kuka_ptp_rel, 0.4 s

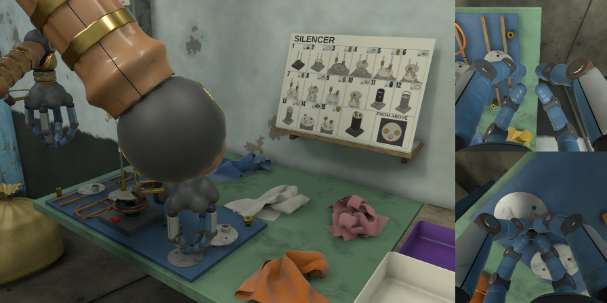R joints 71 41 -117 99 36 -79 39, 505 -226 34, 0 0 -100, 99 11 0, 15, tips 0 -16 178, 17 0 178, -1 18 178, -17 -1 178. L joints 105 -13 -84 114 -14 -111 -71, 511 329 172, 0 0 -100, -71 71 0, 26, tips 0 22 179, 23 -1 178, 0 -23 179, -23 0 179. Torso joints 621. Base. Camera -64 -776 540, 74 58 -33, 61 -79 0

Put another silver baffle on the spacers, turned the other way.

R: PTP_REL {A1 0.36, A2 0.51, A3 0.19, A4 1.59, A5 0.35, A6 -1.16, A7 0.37}
R: GRIP(0.0)
L: PTP_REL {A1 -0.07, A2 0.00, A3 0.07, A4 0.01, A5 0.00, A6 0.01, A7 0.00}
L: GRIP(25.5)
